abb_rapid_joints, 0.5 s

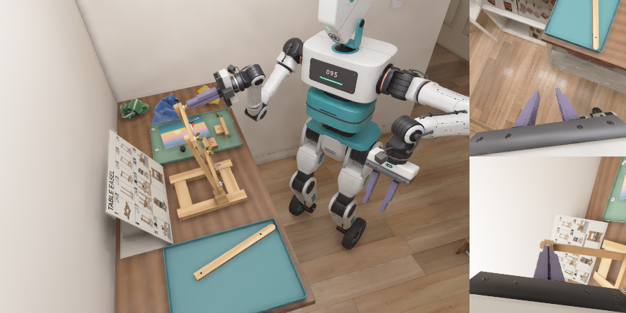R joints 49 7 -19 114 -29 -96 116, 620 -292 369, 85 -47 -22, -19 10 -98, 3. L joints 117 70 -104 103 94 -86 30, 490 381 208, 26 -1 -97, -4 -100 0, 42. Torso joints 379. Base. Camera 1194 553 1042, -48 -54 -69, -69 72 -9
T_ROB_R: MoveAbsJ [48.5,7.0,-18.7,114.4,-29.1,-96.1,115.8], vmax, fine, tool0;
T_ROB_R: g_MoveTo 2.6;
T_ROB_L: MoveAbsJ [117.2,69.8,-104.2,102.6,93.9,-86.2,29.8], vmax, fine, tool0;
T_ROB_L: g_MoveTo 41.8;
Set_torso [379.2];
Set_base [0.0,0.0,0.0];

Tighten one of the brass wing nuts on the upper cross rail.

T_ROB_R: MoveAbsJ [47.2,2.6,-15.3,114.3,-32.1,-93.5,127.0], vmax, fine, tool0;
T_ROB_R: g_MoveTo 4.1;
Set_base [0.2,0.0,0.0];
